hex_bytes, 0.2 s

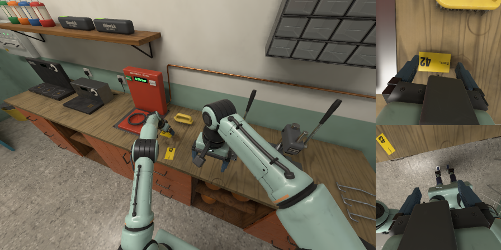R 76 432 251, 0 100 0, 93 0 -38, 94. L -151 707 662, 20 91 37, 88 0 -48, 94. Camera 746, 0 70 72, 100 0 0

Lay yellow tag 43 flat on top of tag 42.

8008008008008008000007109557476B1803AD6000
